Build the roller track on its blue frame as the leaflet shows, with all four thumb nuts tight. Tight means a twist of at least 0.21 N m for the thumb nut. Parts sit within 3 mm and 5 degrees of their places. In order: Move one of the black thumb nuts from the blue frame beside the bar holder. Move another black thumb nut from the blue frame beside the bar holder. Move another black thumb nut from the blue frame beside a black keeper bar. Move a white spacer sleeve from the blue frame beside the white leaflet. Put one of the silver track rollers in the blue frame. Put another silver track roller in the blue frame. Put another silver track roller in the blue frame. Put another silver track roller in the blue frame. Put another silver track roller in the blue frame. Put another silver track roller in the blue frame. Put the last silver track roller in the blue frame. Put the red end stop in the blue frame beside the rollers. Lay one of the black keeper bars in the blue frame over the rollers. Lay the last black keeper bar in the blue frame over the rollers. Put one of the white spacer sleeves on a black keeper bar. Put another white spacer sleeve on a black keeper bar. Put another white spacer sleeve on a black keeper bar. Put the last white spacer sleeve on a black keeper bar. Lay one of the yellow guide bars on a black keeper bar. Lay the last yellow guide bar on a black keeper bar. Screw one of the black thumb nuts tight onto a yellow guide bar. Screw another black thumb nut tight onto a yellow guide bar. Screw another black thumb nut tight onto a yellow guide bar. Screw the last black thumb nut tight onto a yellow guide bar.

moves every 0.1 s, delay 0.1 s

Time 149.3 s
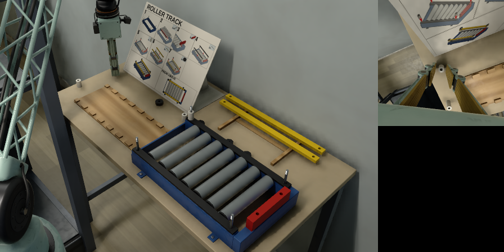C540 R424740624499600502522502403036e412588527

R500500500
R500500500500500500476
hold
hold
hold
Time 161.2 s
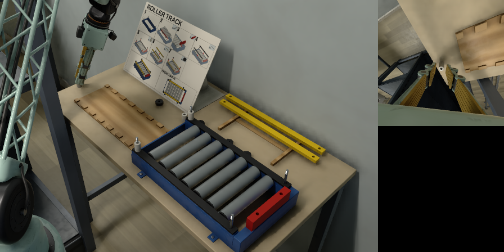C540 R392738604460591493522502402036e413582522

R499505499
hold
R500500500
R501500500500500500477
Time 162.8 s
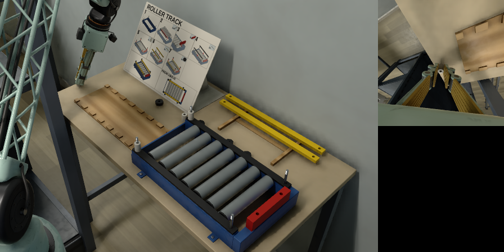C540 R393737603460591493522502402018e413581522

R527480467
R534482457
R536486452
R536488450
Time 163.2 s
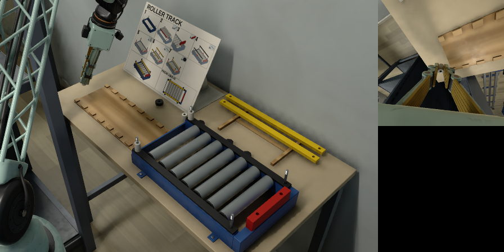C540 R403729590460591495521504402018e419570512

R536491450
R536492449
R537493449
R538493450
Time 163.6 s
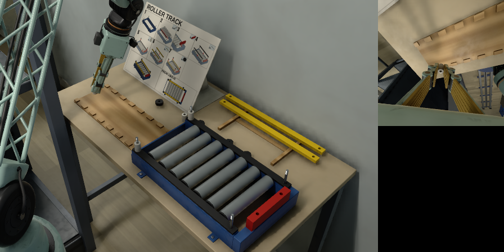C540 R419725567459591496521505402018e430557496

R538492451
R538492452
R538492452
R538491452
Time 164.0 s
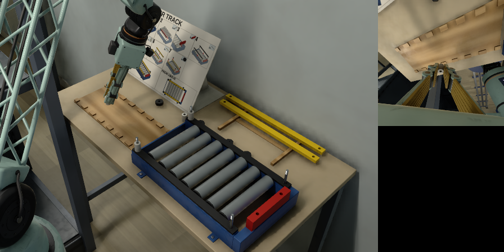C540 R435721546459591496521505402018e439550483

R537491450
R537491450
R537492450
R537492451
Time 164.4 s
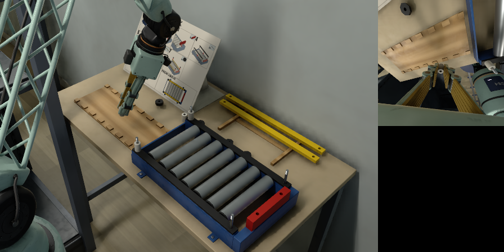C540 R450718526459591496521505402018e447545470

R537493450
R537493450
R538494450
R538494451
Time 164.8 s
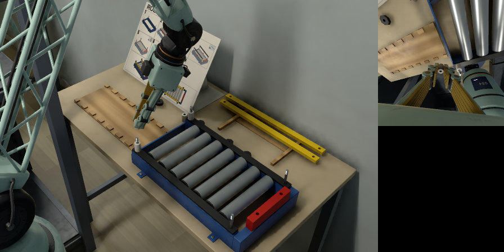C540 R463715507459591496521504402018e453542460

R537494450
R536492450
R537492450
R538492451
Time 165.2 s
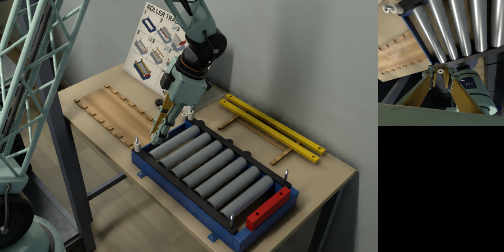C540 R480711484459591496520505402018e461538444

R539492451
R540492449
R539492449
R537491449
